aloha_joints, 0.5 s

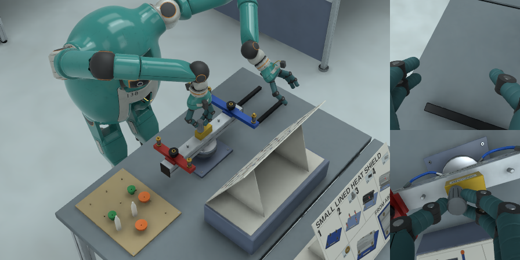R joints 131 34 -108 81 -52 72 161, 478 7 188, -1 0 -100, 17 99 0, 13, tips 0 -15 144, 12 15 146, -12 15 146. L joints 67 92 -69 119 -143 59 -3, 541 429 100, 70 26 -67, 35 -94 -1, 90, tips 0 54 146, 12 -53 147, -12 -53 146. Torso joints 470. Base. Camera 1474 -882 1560, -52 45 -73, 68 74 -3
[1.173, 1.609, -1.208, 2.070, -2.490, 1.026, -0.060, 0.71, 0.000, 0.054, 0.146, 0.012, -0.053, 0.147, -0.012, -0.053, 0.146, 2.293, 0.594, -1.877, 1.422, -0.906, 1.262, 2.811, 0.10, 0.000, -0.015, 0.144, 0.012, 0.015, 0.146, -0.012, 0.015, 0.146, 0.470, 0.000, 0.000, 0.000]

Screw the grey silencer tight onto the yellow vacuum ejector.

[1.172, 1.610, -1.208, 2.070, -2.490, 1.025, -0.059, 0.71, 0.000, 0.054, 0.146, 0.012, -0.053, 0.147, -0.012, -0.053, 0.147, 2.288, 0.589, -1.871, 1.413, -0.907, 1.274, 2.788, 0.14, 0.000, -0.019, 0.145, 0.012, 0.018, 0.146, -0.012, 0.018, 0.146, 0.470, 0.000, 0.000, 0.000]
